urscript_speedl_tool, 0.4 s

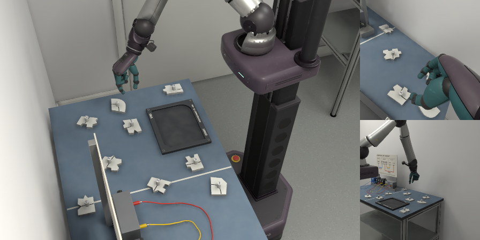R -187 1185 1247, 14 97 -22, -85 0 -53, 21, tips 15 22 125, 16 72 125, 6 43 74, -10 40 66, -21 39 60. Camera 1378, 0 74 68, 100 0 0

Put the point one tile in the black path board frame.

speedl(in_tool([0.143, 0.203, 0.102, 0.06, 0.19, -0.18]), a=5)
rq_move(245)
set_thumb([0.000, 0.026, -0.003])
set_index([0.000, -0.018, -0.003])
set_middle([0.000, 0.002, 0.000])
set_ring([0.000, 0.000, -0.002])
set_little([0.000, 0.000, -0.002])
